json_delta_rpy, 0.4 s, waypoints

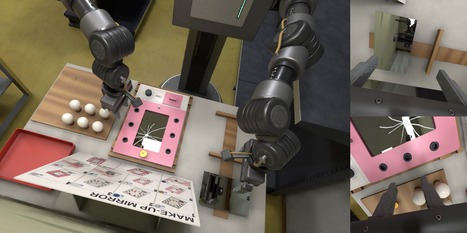R 556 -273 107, 0 0 -100, 98 -22 0, 44. L 698 147 146, 0 -1 -100, -100 9 0, 110. Base. Camera 899 -81 767, -48 0 -88, -18 98 10

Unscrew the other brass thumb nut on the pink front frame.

{"right": {"position": {"x": 33.2, "y": 29.9, "z": -0.1}, "rotation": {"roll": 0.0, "pitch": 0.2, "yaw": -26.1}}, "left": {"position": {"x": -0.1, "y": 0.0, "z": 0.1}}}
